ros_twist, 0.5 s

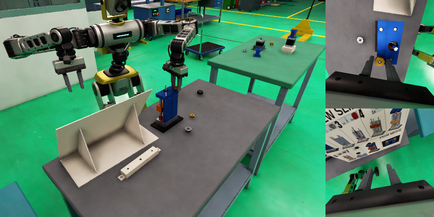R 377 -366 293, 14 0 -99, 0 -100 0, 40. L 505 78 212, 0 0 -100, -100 -1 0, 33. Base. Camera 1233 -534 703, -68 49 -55, 59 81 0

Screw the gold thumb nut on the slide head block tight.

right_twist: {linear: {x: 0.000, y: 0.000, z: 0.000}, angular: {x: 0.00, y: 0.00, z: 0.00}}
right_gripper: {position: 0.040}
left_twist: {linear: {x: 0.000, y: 0.000, z: 0.000}, angular: {x: 0.00, y: 0.00, z: -0.31}}
left_gripper: {position: 0.012}
cmd_vel: {linear: {x: 0.000, y: 0.000}, angular: {z: 0.000}}
